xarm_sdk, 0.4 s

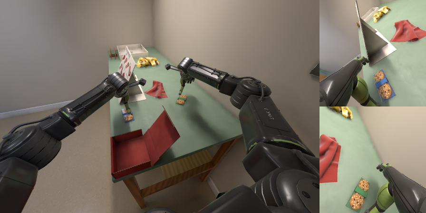R 639 -444 955, 0 0 -100, 67 -74 0, 96, tips 15 -34 109, 21 128 109, 4 129 110, -12 128 107, -30 123 86. L 627 -63 955, 0 0 -100, -100 0 0, 96, tips 15 33 109, 21 -127 109, 4 -128 109, -12 -128 107, -30 -123 86. Base. Camera 102 -37 1372, 69 -30 -66, -40 -92 0
right.set_servo_cartesian([638.7, -443.8, 955.4, -179.9, 0.0, 41.9])
right.set_gripper_position(850)
right.move_thumb(14.9, -33.6, 108.7)
right.move_index(20.7, 127.7, 109.0)
right.move_middle(4.0, 128.9, 109.5)
right.move_ring(-12.4, 127.8, 106.7)
right.move_little(-30.0, 122.9, 85.8)
left.set_servo_cartesian([627.0, -62.6, 954.9, 180.0, -0.1, -90.2])
left.set_gripper_position(850)
left.move_thumb(15.0, 33.4, 108.7)
left.move_index(21.2, -127.1, 109.1)
left.move_middle(4.0, -128.4, 109.4)
left.move_ring(-12.2, -128.0, 106.8)
left.move_little(-30.0, -122.6, 85.6)
base.move(0.0, 0.0, 0.0)

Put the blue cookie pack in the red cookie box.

right.set_servo_cartesian([643.9, -439.9, 914.4, -179.9, 0.0, 41.9])
right.move_thumb(14.9, -25.2, 113.9)
right.move_index(20.7, 119.4, 113.9)
right.move_middle(4.0, 123.5, 112.7)
right.move_ring(-12.4, 124.8, 109.8)
right.move_little(-29.0, 120.9, 88.8)
left.set_servo_cartesian([640.4, -64.0, 914.4, 180.2, -0.2, -90.2])
left.move_thumb(15.0, 24.4, 115.0)
left.move_index(21.2, -120.7, 113.7)
left.move_middle(4.0, -124.4, 112.3)
left.move_ring(-12.2, -125.0, 109.8)
left.move_little(-29.0, -120.6, 88.6)
base.move(0.1, 0.0, 0.0)
